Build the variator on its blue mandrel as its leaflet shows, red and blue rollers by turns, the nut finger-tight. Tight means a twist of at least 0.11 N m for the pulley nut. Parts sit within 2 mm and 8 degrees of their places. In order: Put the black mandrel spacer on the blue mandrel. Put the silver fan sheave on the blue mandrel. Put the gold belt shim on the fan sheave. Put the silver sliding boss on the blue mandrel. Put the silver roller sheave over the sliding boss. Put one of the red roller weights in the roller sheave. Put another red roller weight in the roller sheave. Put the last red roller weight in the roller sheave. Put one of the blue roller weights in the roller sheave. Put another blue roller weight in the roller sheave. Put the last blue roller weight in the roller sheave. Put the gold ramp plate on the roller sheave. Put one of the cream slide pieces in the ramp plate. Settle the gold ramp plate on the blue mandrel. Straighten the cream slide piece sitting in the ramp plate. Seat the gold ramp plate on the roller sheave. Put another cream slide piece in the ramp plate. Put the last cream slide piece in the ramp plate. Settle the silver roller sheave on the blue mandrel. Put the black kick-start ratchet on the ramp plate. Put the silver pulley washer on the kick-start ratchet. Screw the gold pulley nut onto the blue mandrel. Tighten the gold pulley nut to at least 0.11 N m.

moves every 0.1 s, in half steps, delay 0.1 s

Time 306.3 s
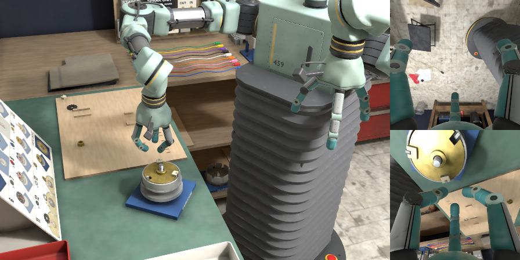C533 R470671502495598517427485567029t500478646i519511647m480511647e456605563 L569617445500600500427500568142t500582647i571459647m429459647e637576439

R417498609489626530500e467526608
R417498609489626530500
R417498609489626528500
R417498609487626528500
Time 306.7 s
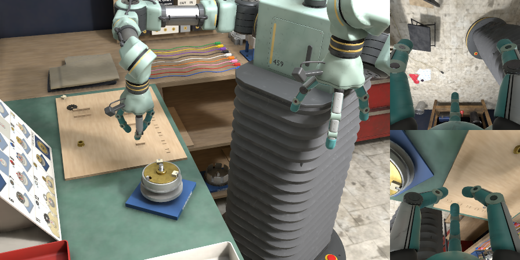C533 R456671520490598516493483598029t500478646i520511647m480511647e451609582 L569617446500600500427500568142t500582647i571459647m429459647e637575439

R417498607485626529500
R419498607483626529500
R419498609481626530500
R419498609479626528500
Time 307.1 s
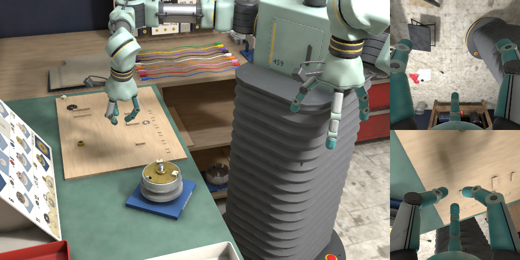C533 R441671538486598516563496578029t500478646i520511647m480511647e450612601 L569617446500600500427500568142t500582647i571459647m429459647e637575438

R417498609479626528500
R417496607477626529500
R419496607477624529500
R419498607474624528500
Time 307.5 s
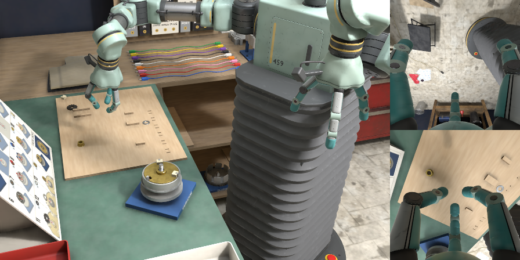C533 R427671556481597515598517514029t500478646i520511647m480511647e453615618 L569617446500600500427500568142t500582647i571459647m429459647e637575439

R419498609472624528500
R417498609470624529500
R419496609470624529500
R419496607468622527500
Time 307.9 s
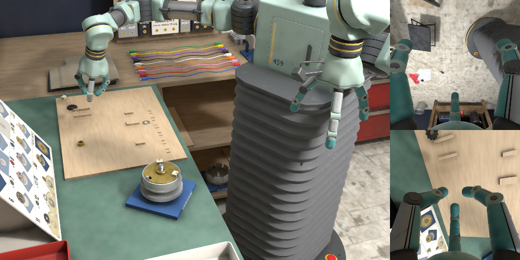C533 R412671574477596515578528444029t500478646i520511647m480511647e457617630 L569617446500600500427500568142t500582647i571459647m429459647e637575438

R419498607466622528500
R419508609466622528500
R421522608464622528500
R421550606462622529500
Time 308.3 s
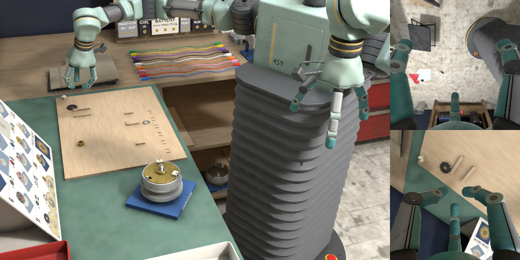C533 R398672592473595515516520403029t500478646i520511647m480511647e461618637 L569617446500600500427500568142t500582647i571459647m429459647e637575438

R421574606462622529500
R422590604462618527500
R426592596462610527500
R443574575468586521500
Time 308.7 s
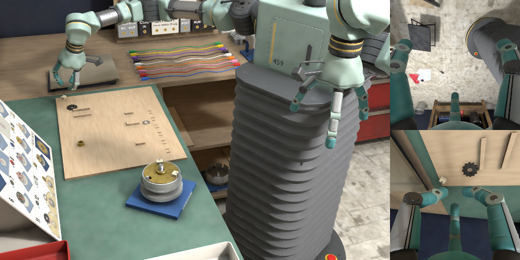C533 R384684610469594515448496415029t500478646i520511647m480511647e462623639 L569617446500600500427500568142t500582647i571459647m429459647e637575438

R464550551477558516500
R482524527488532509500
R495510512
hold
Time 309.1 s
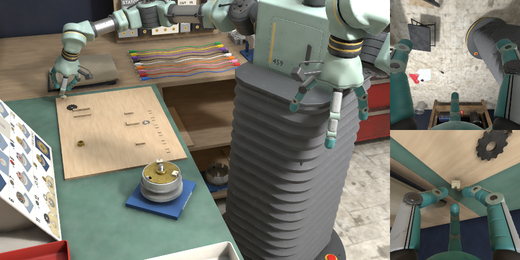C533 R377693618466593515424481438029t500478646i520511647m480511647e462626637 L569617446500600500427500568142t500582647i571459647m429459647e637575438

hold
hold
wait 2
R506496498
R505494497
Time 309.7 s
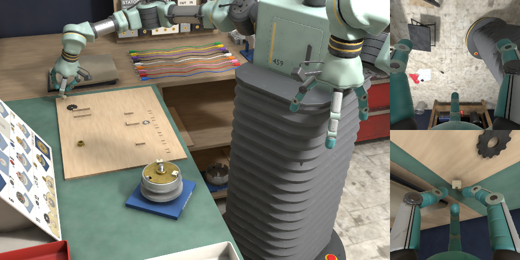C533 R377694618465593515423481439029t500478646i520511647m480511647e462626637 L569617446500600500427500568142t500582647i571459647m429459647e637575438

R505494497
hold
hold
hold
